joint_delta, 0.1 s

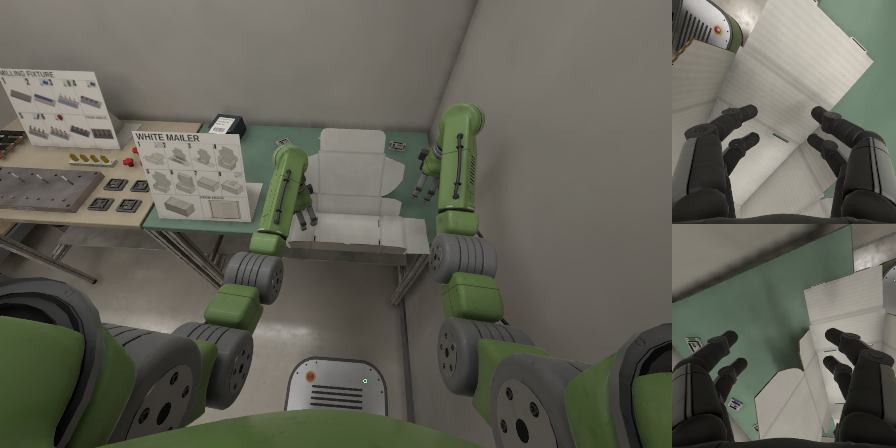R joints 5 26 43 47 48 -130 -121, 668 -237 1027, 21 1 -98, -94 28 -20, 98, tips 18 -60 147, 18 55 147, -18 57 147, -18 -54 147. L joints -5 14 41 49 48 -130 -94, 586 153 913, 1 -1 -100, 83 55 0, 60, tips 18 38 146, 18 -38 147, -18 -38 146, -18 37 147. Torso joints 769. Base. Head 4 56. Camera 104 5 1604, 55 4 -83, 7 -100 0

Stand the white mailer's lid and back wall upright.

R493586400480471593326499t500503499i500503499m500501500r500497499 L562524447524505502228501t500500500i500499500m500499500r500501500 B500500500 E500500
